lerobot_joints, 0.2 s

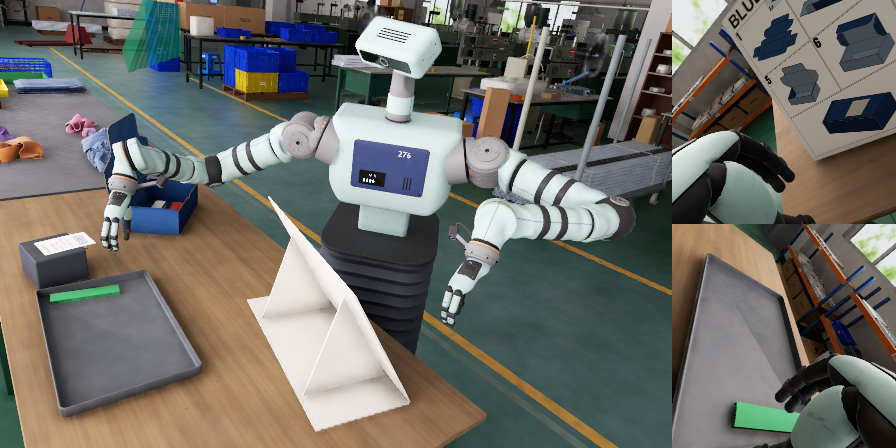R joints -2 58 35 97 98 -93 10, 397 -571 915, -1 0 -100, 100 9 -1, 42, tips 12 12 105, 18 66 105, 3 67 105. L joints 56 73 -48 129 77 -78 72, 461 192 942, 0 0 -100, -93 38 0, 32, tips 12 -17 104, 18 -61 105, 4 -62 105. Torso joints 230. Base. Camera 1299 93 1462, -90 -16 -40, -22 97 10
{"right_j1.pos": -2.5, "right_j2.pos": 57.6, "right_j3.pos": 35.2, "right_j4.pos": 96.8, "right_j5.pos": 97.7, "right_j6.pos": -93.3, "right_j7.pos": 10.4, "right_grip.pos": 52, "right_thumb_x.pos": 12.3, "right_thumb_y.pos": 12.2, "right_thumb_z.pos": 104.6, "right_index_x.pos": 17.6, "right_index_y.pos": 66.5, "right_index_z.pos": 105.3, "right_middle_x.pos": 3.1, "right_middle_y.pos": 66.7, "right_middle_z.pos": 105.3, "left_j1.pos": 56.1, "left_j2.pos": 73.0, "left_j3.pos": -48.4, "left_j4.pos": 128.9, "left_j5.pos": 77.4, "left_j6.pos": -78.1, "left_j7.pos": 71.6, "left_grip.pos": 40, "left_thumb_x.pos": 12.4, "left_thumb_y.pos": -17.1, "left_thumb_z.pos": 104.3, "left_index_x.pos": 17.5, "left_index_y.pos": -61.4, "left_index_z.pos": 104.8, "left_middle_x.pos": 3.6, "left_middle_y.pos": -61.7, "left_middle_z.pos": 104.9, "t1.pos": 230.4, "forward.pos": 0.0, "left.pos": 0.0, "turn_left.pos": 0.0}

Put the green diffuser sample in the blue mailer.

{"right_j1.pos": 3.4, "right_j2.pos": 58.7, "right_j3.pos": 31.7, "right_j4.pos": 89.1, "right_j5.pos": 102.1, "right_j6.pos": -94.5, "right_j7.pos": -0.4, "right_grip.pos": 52, "right_thumb_x.pos": 11.9, "right_thumb_y.pos": 11.7, "right_thumb_z.pos": 104.5, "right_index_x.pos": 17.6, "right_index_y.pos": 66.5, "right_index_z.pos": 105.3, "right_middle_x.pos": 3.2, "right_middle_y.pos": 66.8, "right_middle_z.pos": 105.3, "left_j1.pos": 56.1, "left_j2.pos": 73.0, "left_j3.pos": -48.4, "left_j4.pos": 128.9, "left_j5.pos": 77.4, "left_j6.pos": -78.1, "left_j7.pos": 71.6, "left_grip.pos": 39, "left_thumb_x.pos": 12.6, "left_thumb_y.pos": -17.3, "left_thumb_z.pos": 104.4, "left_index_x.pos": 17.5, "left_index_y.pos": -61.7, "left_index_z.pos": 104.8, "left_middle_x.pos": 3.7, "left_middle_y.pos": -61.8, "left_middle_z.pos": 104.9, "t1.pos": 230.4, "forward.pos": 0.0, "left.pos": 0.0, "turn_left.pos": 0.0}
